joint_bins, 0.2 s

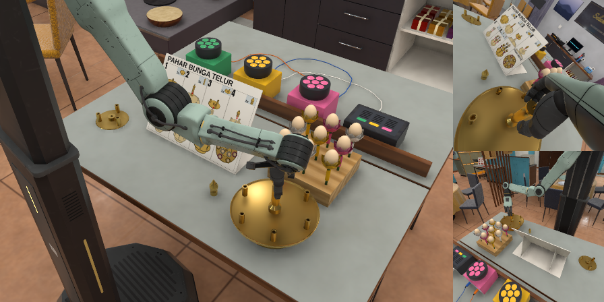R joints 72 29 65 35 -108 -107, 332 -452 178, 0 0 -100, 74 67 0, 46, tips 20 23 149, 30 89 150, 9 89 150, -14 49 79. Torso joints 837. Base. Camera -371 -978 1060, 52 54 -66, 72 -69 0

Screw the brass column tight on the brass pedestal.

128 128 129 128 128 128 85 128 132 128 128 125 128 128 125 128 128 128 128 128 128 128 128
